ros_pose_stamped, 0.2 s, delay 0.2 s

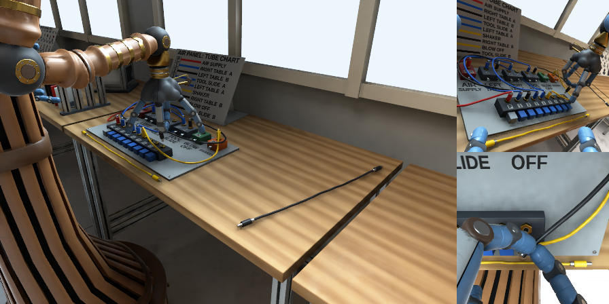R 320 -149 100, 0 0 -100, -70 -72 0, 0, tips 0 -9 165, 121 0 174, 0 9 166, -121 0 175. L 122 297 244, 84 -55 2, -19 -26 95, 195, tips 0 110 179, 110 0 179, 0 -109 179, -109 0 179. Camera -220 -1006 505, 63 64 -44, 72 -70 0
right_pose: {position: {x: 0.3204, y: -0.1493, z: 0.1004}, orientation: {x: 0.927, y: -0.375, z: 0.001, w: 0.001}}
right_gripper: {position: 0.0000}
right_thumb: {thumb_x: 0.0000, thumb_y: -0.0090, thumb_z: 0.1655}
right_index: {index_x: 0.1207, index_y: -0.0001, index_z: 0.1741}
right_middle: {middle_x: 0.0002, middle_y: 0.0090, middle_z: 0.1659}
right_ring: {ring_x: -0.1208, ring_y: 0.0000, ring_z: 0.1749}
left_pose: {position: {x: 0.1216, y: 0.2970, z: 0.2443}, orientation: {x: 0.663, y: 0.228, z: 0.438, w: 0.563}}
left_gripper: {position: 0.1954}
left_thumb: {thumb_x: 0.0000, thumb_y: 0.1098, thumb_z: 0.1786}
left_index: {index_x: 0.1101, index_y: 0.0000, index_z: 0.1786}
left_middle: {middle_x: 0.0000, middle_y: -0.1094, middle_z: 0.1794}
left_ring: {ring_x: -0.1093, ring_y: 0.0000, ring_z: 0.1793}

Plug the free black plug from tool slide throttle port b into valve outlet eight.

right_pose: {position: {x: 0.3201, y: -0.1489, z: 0.0987}, orientation: {x: 0.927, y: -0.375, z: 0.002, w: 0.000}}
right_thumb: {thumb_x: 0.0000, thumb_y: -0.0026, thumb_z: 0.1604}
right_index: {index_x: 0.1207, index_y: -0.0001, index_z: 0.1740}
right_middle: {middle_x: -0.0004, middle_y: -0.0002, middle_z: 0.1591}
right_ring: {ring_x: -0.1208, ring_y: 0.0000, ring_z: 0.1750}
left_pose: {position: {x: 0.1218, y: 0.2971, z: 0.2443}, orientation: {x: 0.663, y: 0.228, z: 0.437, w: 0.563}}
left_thumb: {thumb_x: 0.0000, thumb_y: 0.1103, thumb_z: 0.1787}
left_index: {index_x: 0.1102, index_y: 0.0000, index_z: 0.1785}
left_middle: {middle_x: 0.0000, middle_y: -0.1098, middle_z: 0.1792}
left_ring: {ring_x: -0.1099, ring_y: 0.0000, ring_z: 0.1795}
